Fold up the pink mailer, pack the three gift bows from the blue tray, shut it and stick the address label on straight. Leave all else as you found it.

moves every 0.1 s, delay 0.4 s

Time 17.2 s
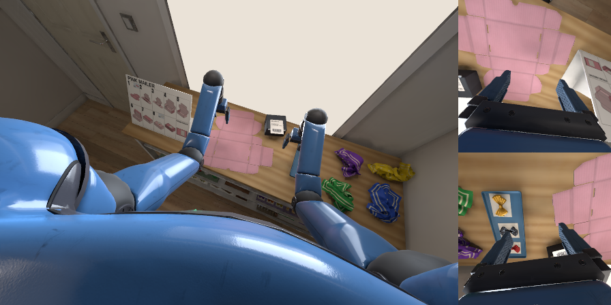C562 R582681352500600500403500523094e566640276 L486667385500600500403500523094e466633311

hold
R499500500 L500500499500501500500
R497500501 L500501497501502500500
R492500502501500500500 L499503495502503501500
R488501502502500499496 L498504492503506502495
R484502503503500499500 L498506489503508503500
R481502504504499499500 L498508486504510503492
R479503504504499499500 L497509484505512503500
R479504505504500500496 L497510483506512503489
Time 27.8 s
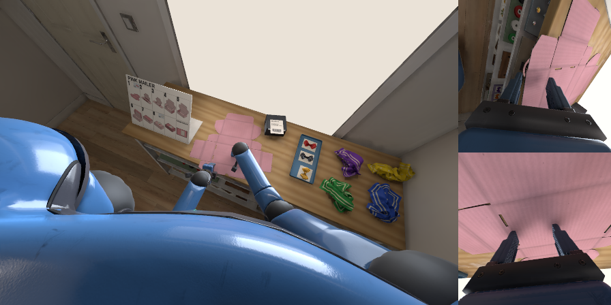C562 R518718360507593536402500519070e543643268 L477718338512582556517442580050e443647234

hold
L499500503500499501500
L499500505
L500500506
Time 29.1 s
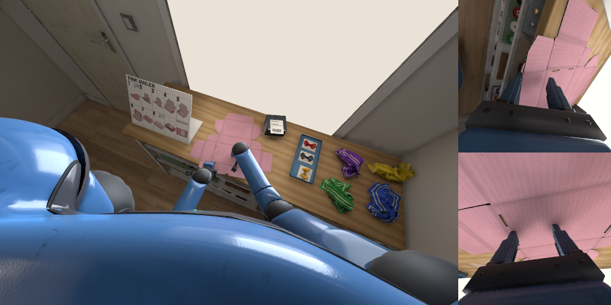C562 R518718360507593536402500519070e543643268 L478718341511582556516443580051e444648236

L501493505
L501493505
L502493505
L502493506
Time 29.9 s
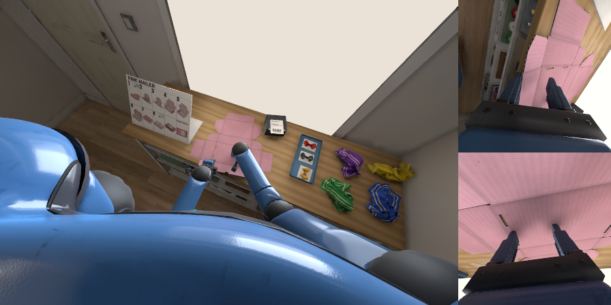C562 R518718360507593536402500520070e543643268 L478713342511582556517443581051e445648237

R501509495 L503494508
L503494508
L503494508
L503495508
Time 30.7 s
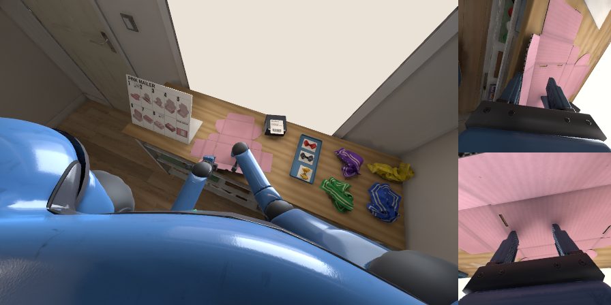C562 R518718361507593536402500520070e543643269 L478709346511582556517443581051e446649239

L502496508
L502496508
L502496508
L502497508
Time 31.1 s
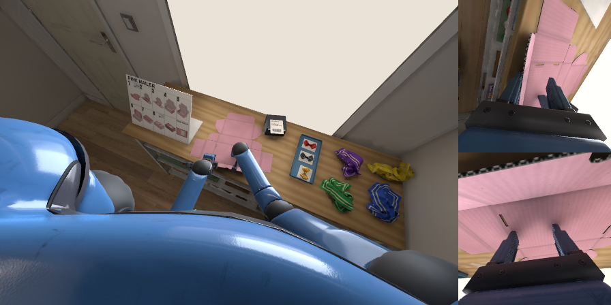C562 R518718361507593536402500520070e543643269 L479707348511582556517443581051e447649241

L502497508
L502497509
L502498509
L502499509
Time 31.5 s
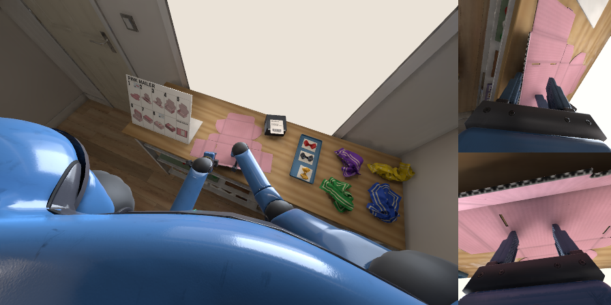C562 R518718361507593536402500520070e543643268 L479706350511582556517443581051e447650243

L502499509
L502499509
L502500509
L502501509
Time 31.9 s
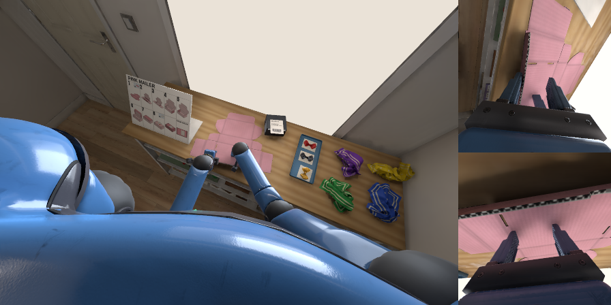C562 R518718361507593536402500520070e543643269 L480705352511582556517443581051e448650244

L502501509
L502502509
L502502509
L502502508
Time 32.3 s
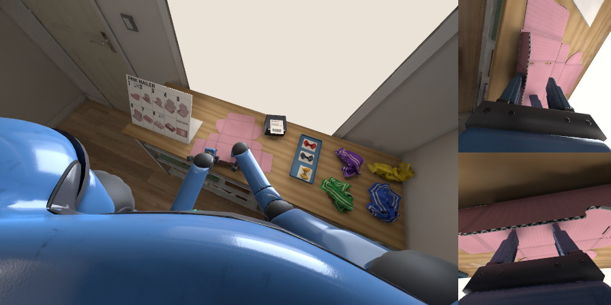C562 R518718361507593536402500520070e543643269 L480705355511582556517443581051e449650247

L502502508
L501503508
L501503507
L501503506
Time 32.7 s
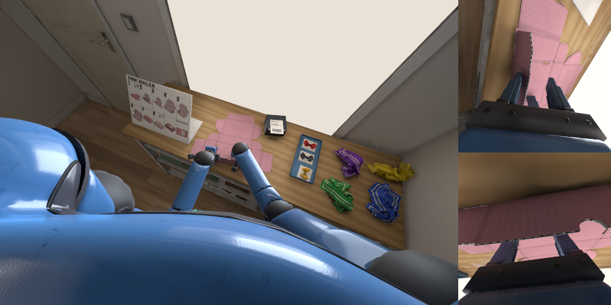C562 R518718361507593536402500520070e543643269 L481705357511582556516443581051e450651250

L501503505
hold
hold
hold
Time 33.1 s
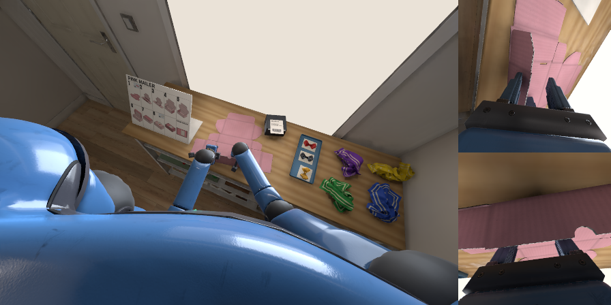C562 R518718361507593536402500520070e543643269 L481706359511582556516443580050e450651251

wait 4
L499501500
L499500498
L498499495500501500500
L497499493500502500500
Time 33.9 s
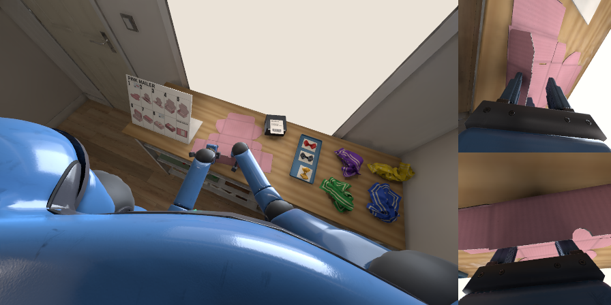C562 R518718361507593536402500520070e543643269 L482706360511582556516443580050e451651252

L497499491501502500500
L497500491
L497501490
L497501490500500500500
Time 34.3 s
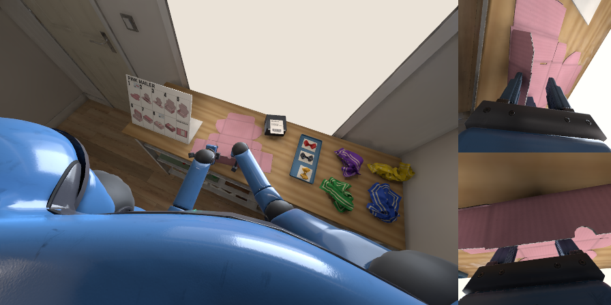C562 R518718361507593536402500520070e543643268 L481705358512582556517443580050e450651249

L497502490
L498502491
L499502493
L499502496
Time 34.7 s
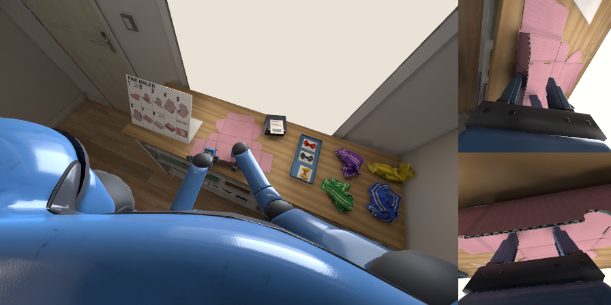C562 R518718360507593536402500520070e543643268 L480705354513582556518442580050e449650246

L499501498
hold
hold
hold
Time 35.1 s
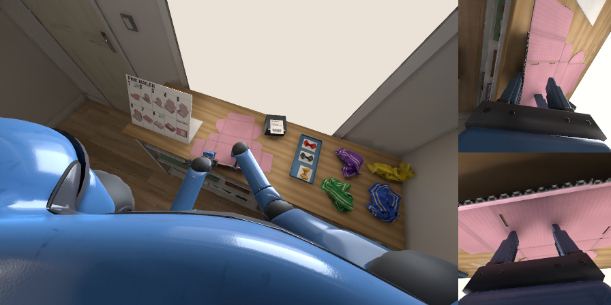C562 R518718360507593536402500520070e543643268 L479706350513582556518442580050e447649241

R501502498499500500505
R501503496498501500500
R501502497497502501500
R501499498497502500507
R501499504
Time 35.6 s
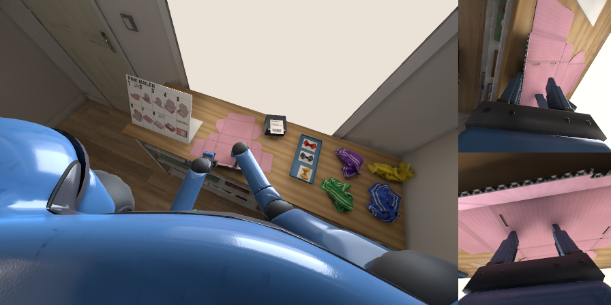C562 R518718360507593536402500520070e543643268 L479706349513582556518442580050e447649241

R500499509
R500500512
R500501512500500501503
R501502510
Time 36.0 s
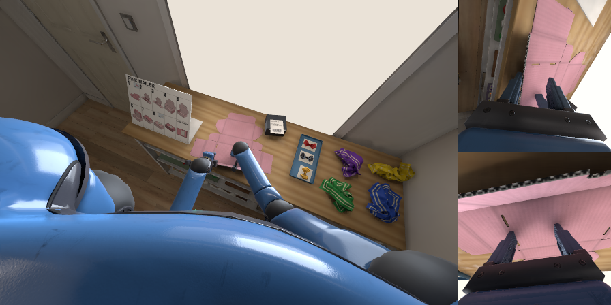C562 R518718359508594532402501522077e543642269 L479706349513582556518442580050e447649241

R502504506
R501506503
R501508502
hold
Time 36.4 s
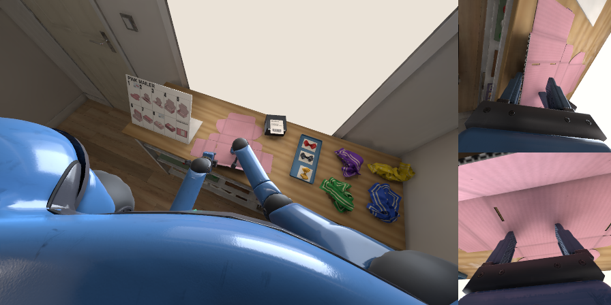C562 R518718364507594532402500522080e542640273 L479706349513582556518442580050e447649241

hold
hold
hold
R501510501
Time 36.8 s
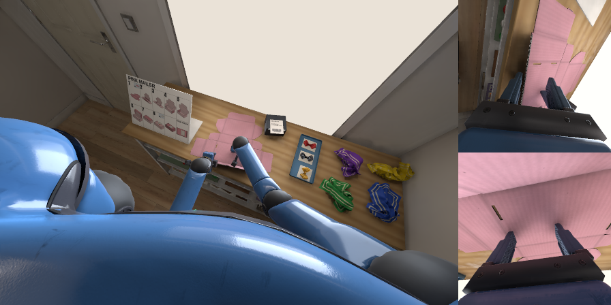C562 R518719367507594532402500522080e541639277 L479706350513582556518442579050e447649242

hold
R501511501
hold
R501512501
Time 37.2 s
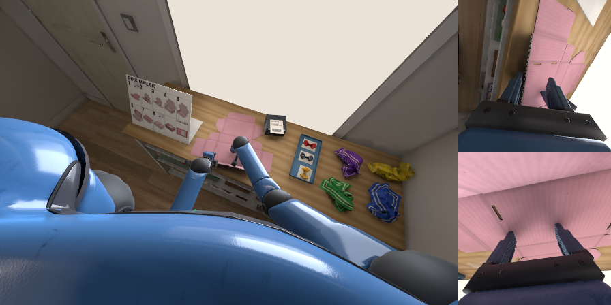C562 R518718366507594532402500522080e541639277 L479706349513582556518442580050e447649241

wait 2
L501501504
L502501505
L502501506
L503501508499500500500
L504501510
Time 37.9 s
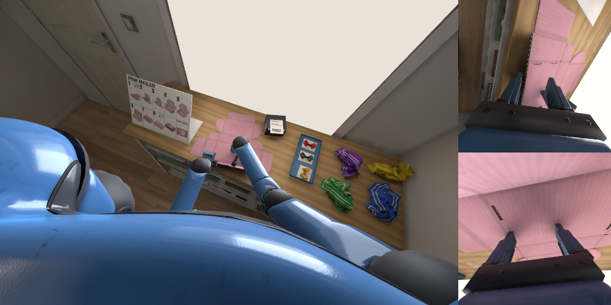C562 R518719367507594532402500522080e541639278 L479706350513582556518442579050e447649242

L504500511
L503500512
L503500513
L503500513
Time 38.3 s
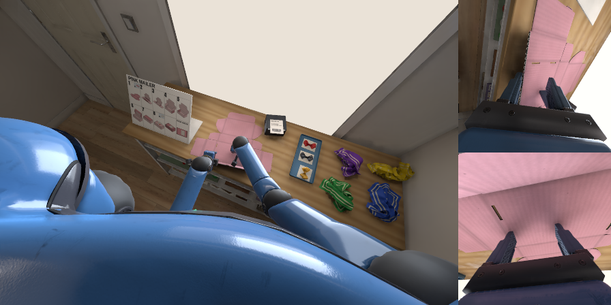C562 R518719367507594532402500522080e541639278 L480706352513582556518443580050e448650245

L502500513
L502500513
L502501513
R501512501 L502503514
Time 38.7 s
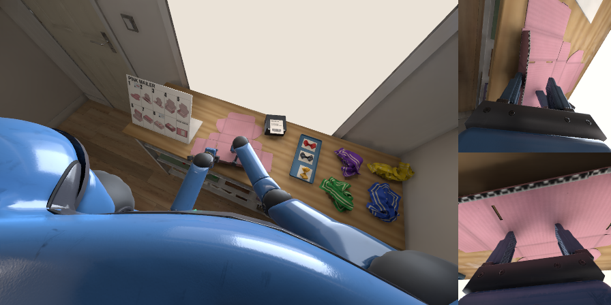C562 R518719367507594532402500522080e541639278 L481705356513582556518443580050e449650249

L503504514
L503505513
L503506513
L502507513
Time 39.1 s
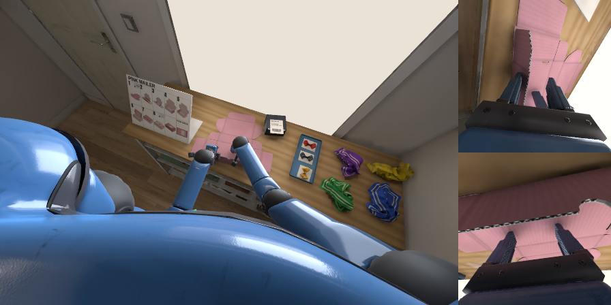C562 R518718367507594532402500522080e541639278 L482705360513582556518443580051e450651252

L502508512
L502508511
L502509511
L501509510
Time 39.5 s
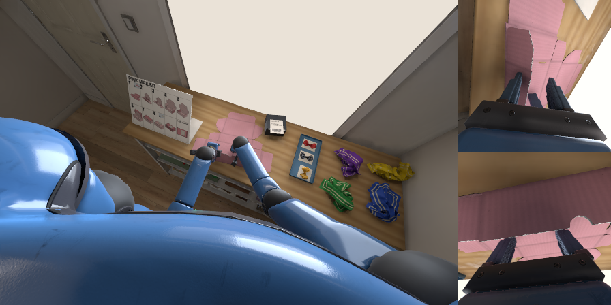C562 R518719367507594532402500522080e541639278 L483706364513582556518443580050e452651256

L501509509
R500502503 L500502503499500500500
hold
R500502503500500500500
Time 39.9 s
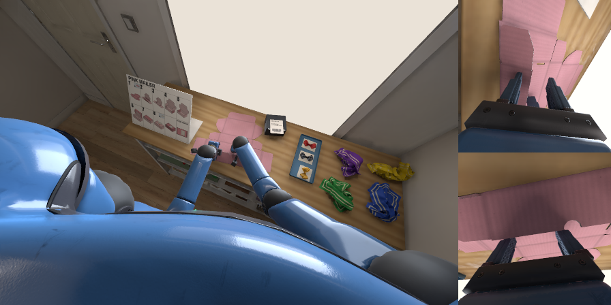C562 R518718367507594533403500522080e541639278 L484709367513582555519443580050e453651259

hold
hold
hold
hold
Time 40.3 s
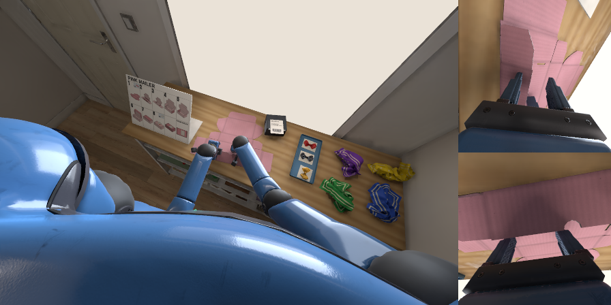C562 R518718366507594532403500522080e541639276 L484708366513583555519444581050e453651259

hold
hold
R500503500
R500504500 L500504500
R500505499 L500505501
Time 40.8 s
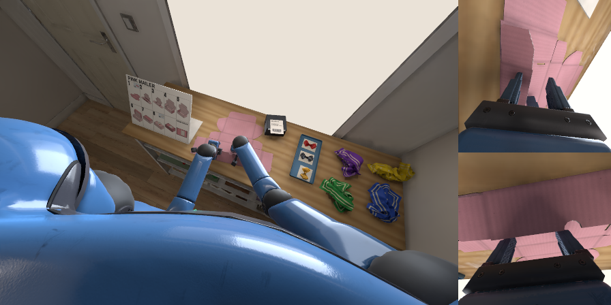C562 R518718367507594533403500522080e541639277 L484708367513583555518444580050e453651259

L501506502
L501507503
L501507503
L501508503
L501509503
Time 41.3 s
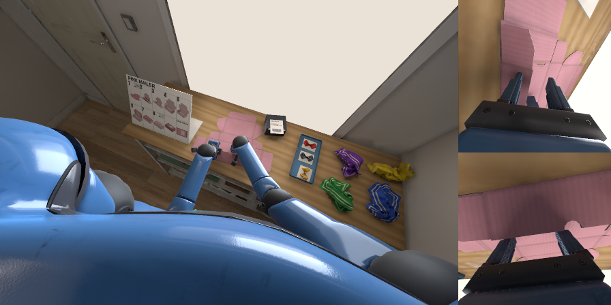C562 R518718367508594533403500522080e541638277 L484708367513582555518443580050e453651260

L501509504
L501510504
L501510504
L501510504
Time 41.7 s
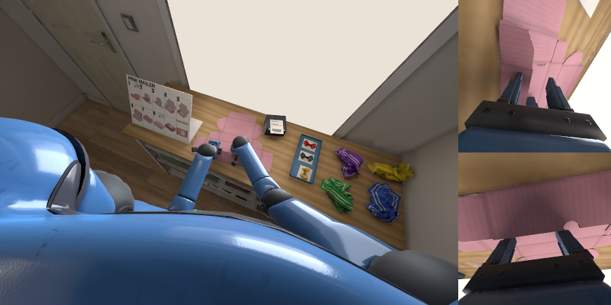C562 R518718367508594533403500522080e541639278 L484709368513583555519444581050e453651261

L501510504
hold
L501509503501500500500
hold
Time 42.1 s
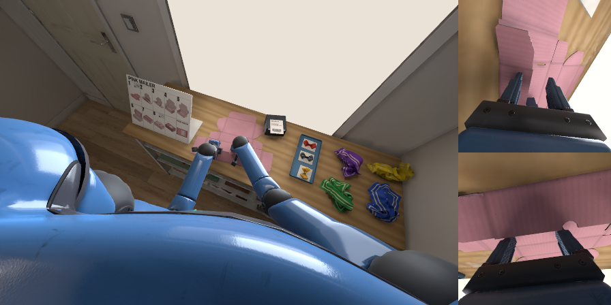C562 R518718368508594533403500522080e541639278 L484710369513583554519444581049e453651262

hold
hold
hold
hold
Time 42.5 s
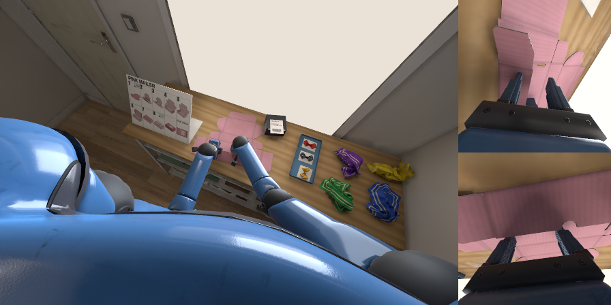C562 R518718368508594533403500522080e541639278 L484710369513583555519444581049e453651262

hold
hold
hold
hold
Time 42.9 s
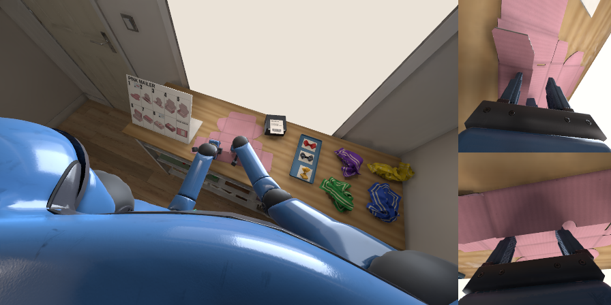C562 R518718367508594533403500522080e541639278 L484710369513583555519444581050e453651262

hold
hold
L500506502
L500504501
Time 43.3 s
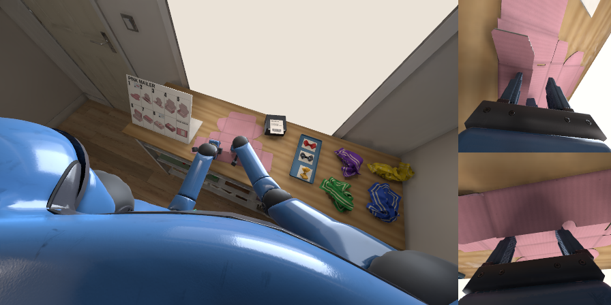C562 R518718367508594533403500522080e541639278 L484710369513583555519444581050e453651262

L500501500501501500500
L499498498
L498496495501501500500
L498494492
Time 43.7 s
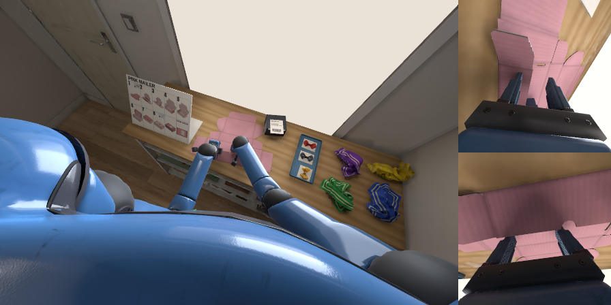C562 R518718367508594533403500522080e541639277 L484710368513583555519444581050e453651261

R501505499 L497494490
L497496489501500500500
L497497489
L497497489
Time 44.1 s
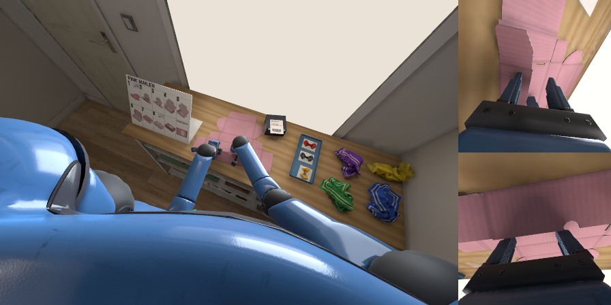C562 R518718367507594533403500522080e541639277 L484708367514582555520443580050e453651259

L497497488
L497498489
L497499490
L497500491
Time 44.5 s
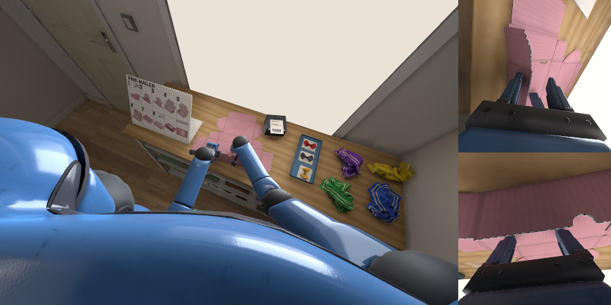C562 R518718367507594533403500522080e541639277 L482705361514582556520442579050e451651252

L498500494
L499500497
hold
L500501500
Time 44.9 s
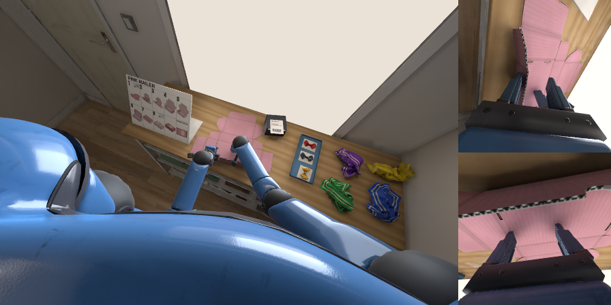C562 R518718367507594533403500522080e541639277 L481704356514582556520442579050e449650247

hold
hold
hold
hold
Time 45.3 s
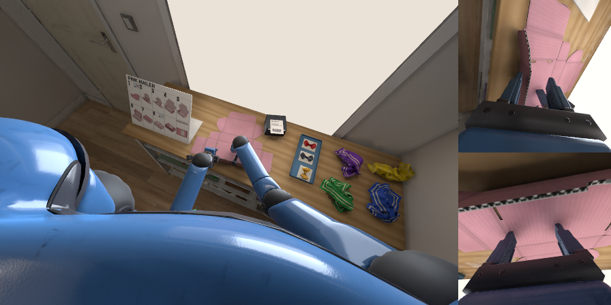C562 R518718367507594533403500522080e541639277 L481704354514582556520442579050e449650246

L500501501
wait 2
L500499502499500500504
L500496502498498500500
L500492502497496499500
L500488502496495497504
L499486503495494496500
L499486504493492497503
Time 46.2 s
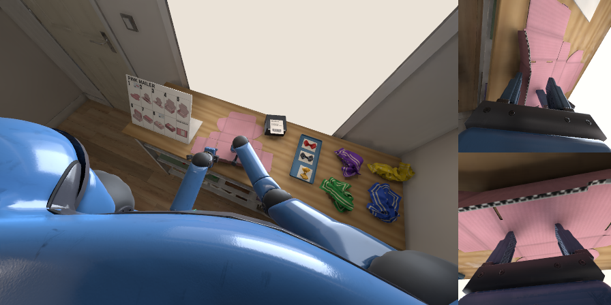C562 R518718367507594533403500522080e541639277 L480704355514582555520443580051e449650246

L500491505493490497500
L500497507494489497500
L499501507495489497500
L499500507495489498504
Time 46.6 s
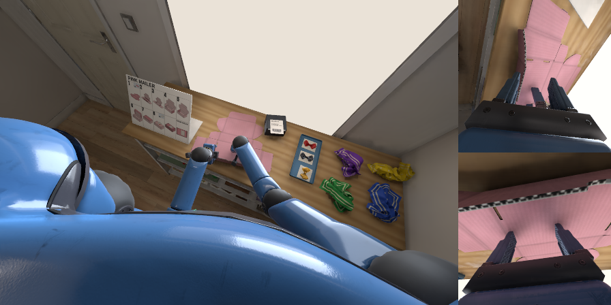C562 R518718367507594533403500522080e541639277 L480699355513585551510448585061e450650249

L499501507495489498500
L499501508496489498500
L499501509496489498500
L499500509495489498504
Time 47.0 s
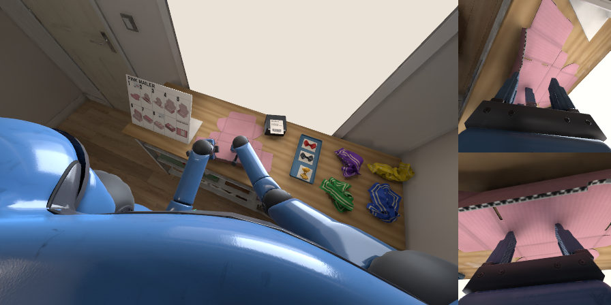C562 R518718367507594533403500522080e541639277 L480697358508589545491456589065e452651256

L499500509495488498500
L499501509495488498500
L500501510495489498500
L500501511495489498504
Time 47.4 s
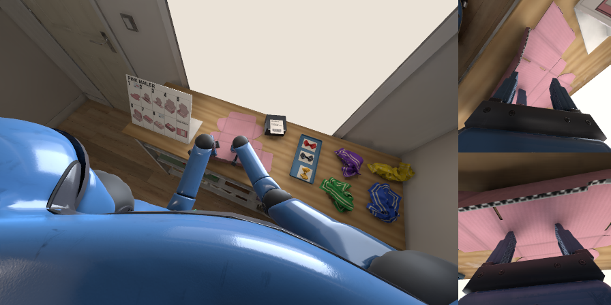C562 R518718367507594533403500522080e541639277 L479697362504592540474463589069e454651263

L500501511496489498500
L499501511496489498500
L499502511495489498500
L500502512495488498504
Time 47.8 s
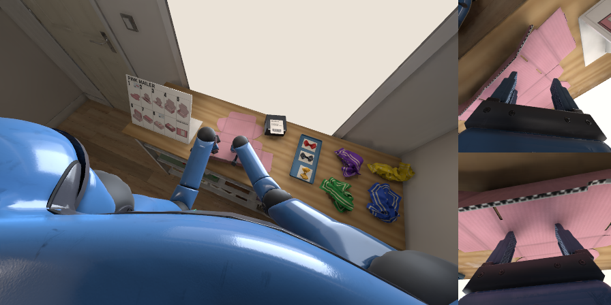C562 R518718367507594533403500522080e541639277 L479697366500594533458470586073e456650271

L500501513495488498500
L500501513495489498500
L501502514496489498500
L501502514496489498504
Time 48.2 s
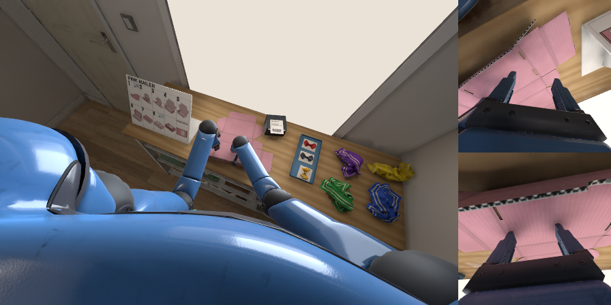C562 R518718367507594533403500522080e541639277 L479698370498596527444477580077e458649277

L500501514495489498500
L500501514495489498500
L501502515496488497500
L501503516496488497504
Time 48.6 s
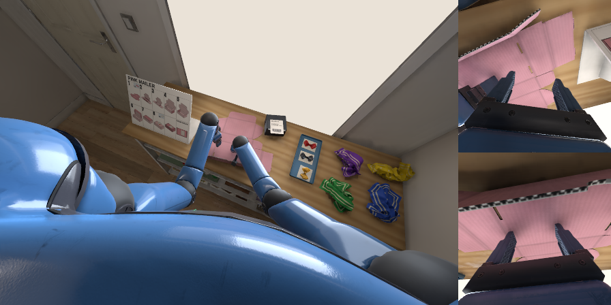C562 R518718367507594533403500522080e541639277 L479699376497598520430484570081e460647286

L500502516495489498500
L501502517495489498500
L501502517496489498500
L501503518496489498503
